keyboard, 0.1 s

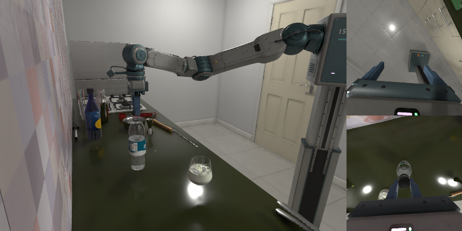R -137 227 786, 0 100 0, -33 0 95, 30. L 959 62 389, 0 100 0, -93 0 35, 110. Camera 476, 1 29 96, 100 -2 0

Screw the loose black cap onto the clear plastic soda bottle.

R> f2 x29
